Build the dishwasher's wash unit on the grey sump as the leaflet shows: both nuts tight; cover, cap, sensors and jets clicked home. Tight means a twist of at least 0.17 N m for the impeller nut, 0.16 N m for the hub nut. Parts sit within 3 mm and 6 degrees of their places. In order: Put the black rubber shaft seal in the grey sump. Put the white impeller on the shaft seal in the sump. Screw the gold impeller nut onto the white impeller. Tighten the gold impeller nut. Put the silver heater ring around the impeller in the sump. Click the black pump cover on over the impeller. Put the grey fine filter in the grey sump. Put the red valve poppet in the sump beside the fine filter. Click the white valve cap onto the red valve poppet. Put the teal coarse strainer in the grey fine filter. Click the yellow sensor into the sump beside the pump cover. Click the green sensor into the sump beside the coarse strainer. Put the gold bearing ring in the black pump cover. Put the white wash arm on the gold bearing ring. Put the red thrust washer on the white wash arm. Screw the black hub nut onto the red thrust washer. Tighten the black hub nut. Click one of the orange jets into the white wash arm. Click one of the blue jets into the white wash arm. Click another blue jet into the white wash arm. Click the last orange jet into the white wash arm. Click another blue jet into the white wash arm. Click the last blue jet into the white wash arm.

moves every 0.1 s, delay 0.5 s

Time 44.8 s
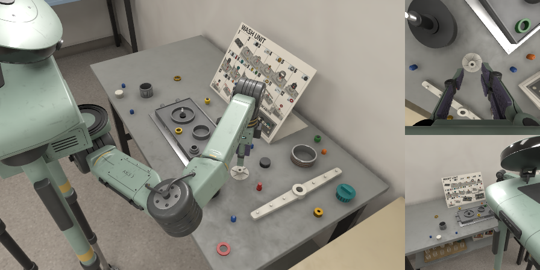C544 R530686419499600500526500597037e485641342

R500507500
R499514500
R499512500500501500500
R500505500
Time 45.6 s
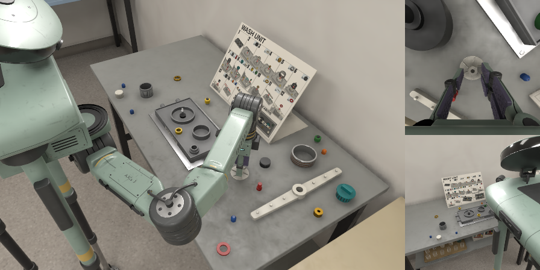C544 R530697419500600500525500597037e485646341

hold
hold
hold
hold
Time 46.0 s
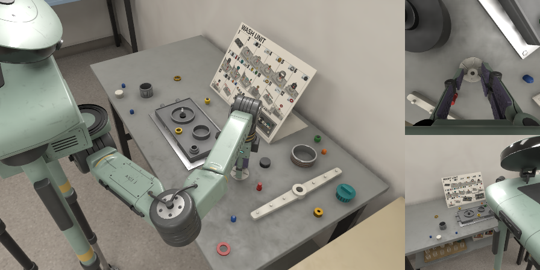C544 R530698419500600500526500597037e485646341

R500500500500500500492
R500499500
R500491500
R500483500
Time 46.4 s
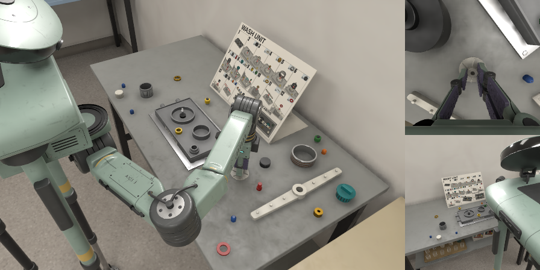C544 R530698419500600500526500597020e485646341

R500480500
R500482500
R500489500
hold
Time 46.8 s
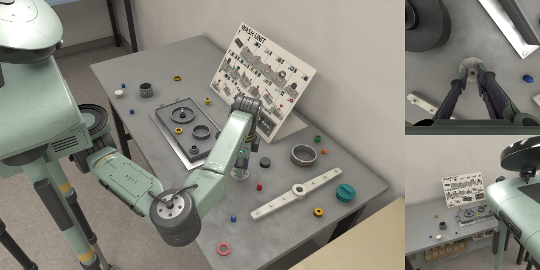C544 R530698419500600500526500597020e485646341

hold
hold
R496493505500498500500
R491486512500497500500
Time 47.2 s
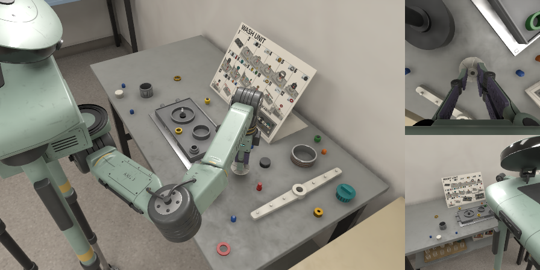C544 R530690419500600500526500597020e485642342

R482486523500496500500
R473488534500494500500
R469489540500494500500
R468490541500494500500
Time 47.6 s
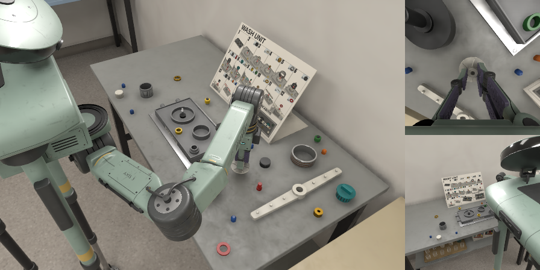C544 R530689419500600500526500597020e485642342

R467490541501493501500
R467489542501493501500
R468489542500494500500
R468489541500494500500
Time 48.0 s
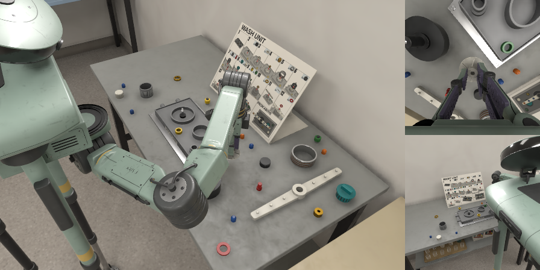C544 R521683431501600500519500598020e488638347

R468489541501494501500e511484537
R468489541501494501500
R469490541500494500500
R469491541501493500500
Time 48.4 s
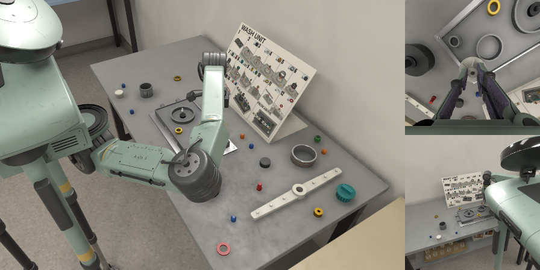C544 R506678449500600500509500600020e496633359

R471498536501494501500
R476506530501496501500e508505535
R486515519e511519524
R495520508500499500500e509519511
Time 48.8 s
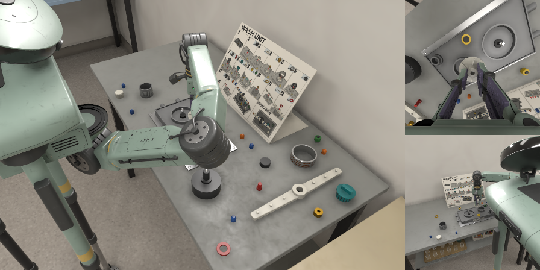C544 R492673468500600500500500600020e501625376

R499515501e504511503
R500505500
R500501500
hold
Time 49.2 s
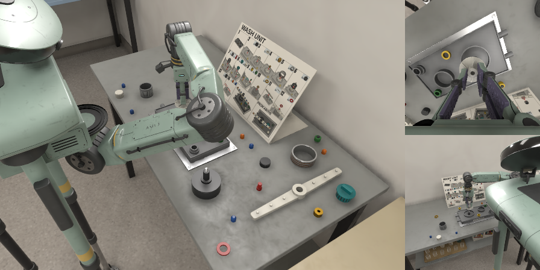C544 R480674483500600500492500600020e504623395

hold
R500502500
R501504500
hold
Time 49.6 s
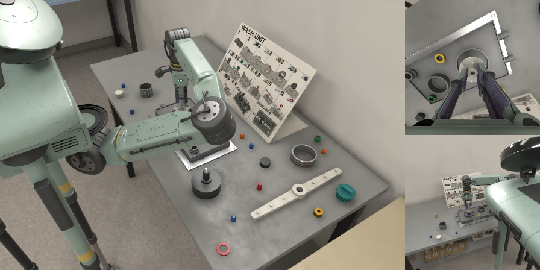C544 R480679483500600500491500600020e506628398

R500503500
R500504500
R500505500
hold
hold
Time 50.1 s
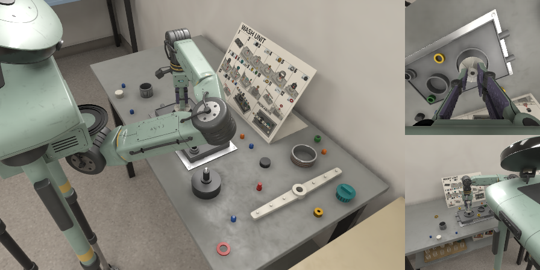C544 R480680483500600500491500600020e507629398

hold
R500507500
R500514500
R500516500
